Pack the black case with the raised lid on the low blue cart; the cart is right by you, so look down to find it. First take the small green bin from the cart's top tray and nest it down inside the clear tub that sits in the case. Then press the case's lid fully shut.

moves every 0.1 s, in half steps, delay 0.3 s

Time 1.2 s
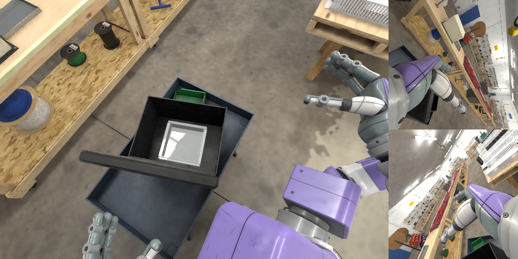C567 R552576303420509560560503580096t515488623i521606624m504606625r487607622e634608278 L465574239528500596586456475096t515512623i521394624m504394625r487393622e444621151

hold
E490498
E465494
E432489
E405485
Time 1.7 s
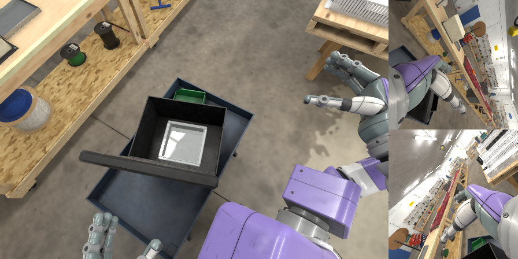C567 R552576303420509560560503580096t515488623i521606624m504606625r487607622e634608278 L465574239528500596586456475096t515512623i521394624m504394625r487393622e444621151

E396483
E410485
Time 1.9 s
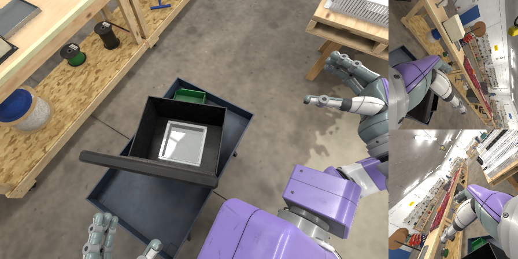C567 R552576303420509560560503580096t515488623i521606624m504606625r487607622e634608278 L465574239528500596586456475096t515512623i521394624m504394625r487393622e444621151

E441490
hold
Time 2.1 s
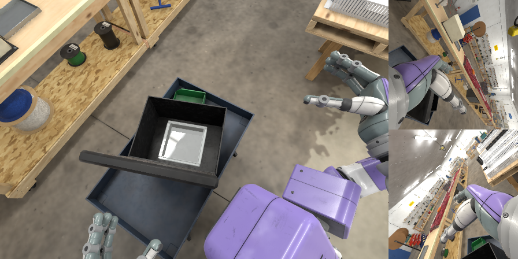C567 R552576303420509560560503580096t515488623i521606624m504606625r487607622e634608278 L465574239528500596586456475096t515512623i521394624m504394625r487393622e444621151

hold
hold
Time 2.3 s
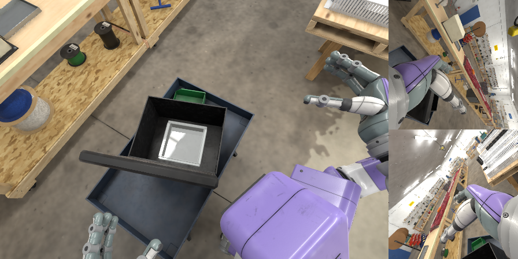C567 R552576303420509560560503580096t515488623i521606624m504606625r487607622e634608278 L465574239528500596586456475096t515512623i521394624m504394625r487393622e444621151

hold
hold
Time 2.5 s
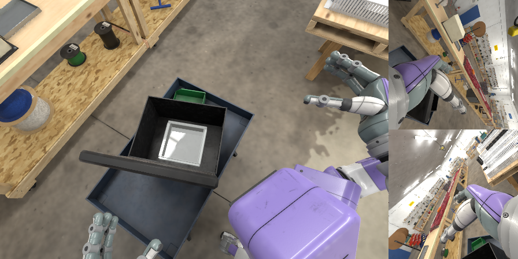C567 R552576303420509560560503580096t515488623i521606624m504606625r487607622e634608278 L465574239528500596586456475096t515512623i521394624m504394625r487393622e444621151

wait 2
Rr500499500
Ri501500500m501500500r500480501
Ri502500500m502500500r501448487
Ri502500500r502437457
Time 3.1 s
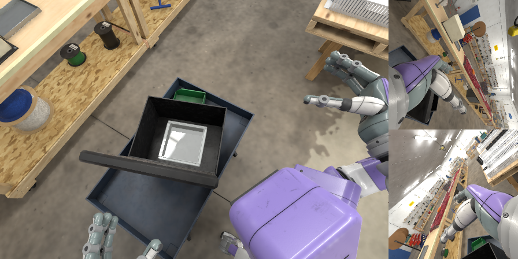C567 R552576303420509560560503580096t515488623i521606624m504606625r487606622e634608278 L465574239528500596586456475096t515512623i521394624m504394625r487393622e444621151

Rr502458447
Rr502486461
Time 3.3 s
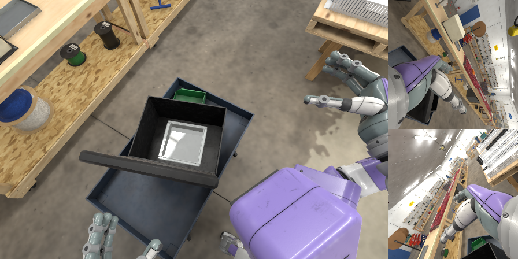C567 R552576303420509560560503580096t515488623i522605624m504606625r487594623e634608278 L465574239528500596586456475096t515512623i521394624m504394625r487393622e444621151

Rr501499486
Rr500500495
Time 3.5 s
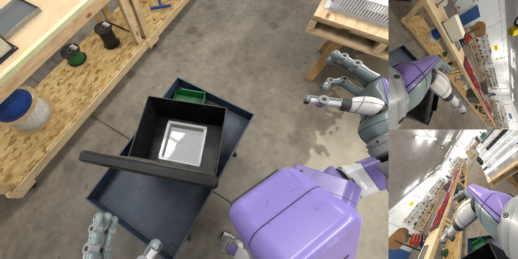C567 R552576303420509560560503580096t515488623i523605624m506606625r489540583e634608278 L465574239528500596586456475096t515512623i521394624m504394625r487393622e444621151

R499502502t500501500i501499500m500499500
R493516515493502500500
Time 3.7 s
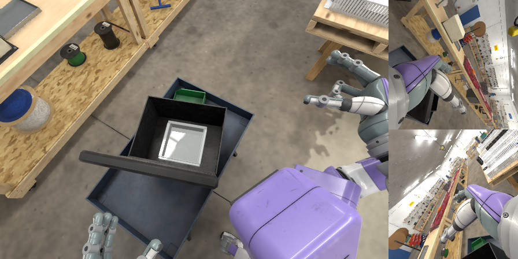C567 R552576303420509560560503580096t515488623i523606624m506606625r490540569e634608278 L465574239528500596586456475096t515512623i521394624m504394625r487393622e444621151

R487532529484504499500t500502501i500497501m500497500
R478550547477508500500t500503501m500496500
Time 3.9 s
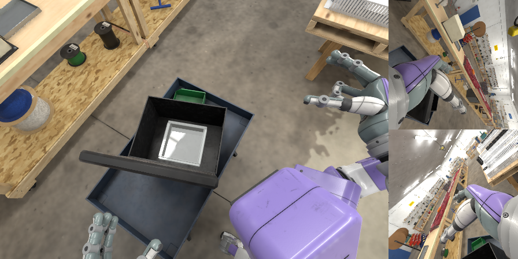C567 R552576303420509560560503580096t515488623i523605624m506606625r490540568e634608278 L465574239528500596586456475096t515512623i521394624m504394625r487393622e444621151

R472564560471510498500t500506501i500495501m500498500
R469572568466510498500t500504501i500498500
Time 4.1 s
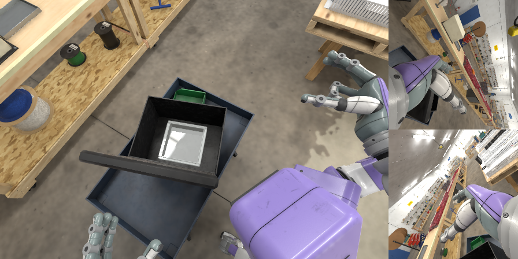C567 R551580306421512560561507579096t515489623i524604625m506605625r490540567e634608280 L465574239528500596586456475096t515512623i521394624m504394625r487393622e444621151

R467574572465510499500t500510502i500495501m500496500r500501498
R467576572465510499500t500502500i500499500m500498500r500500499
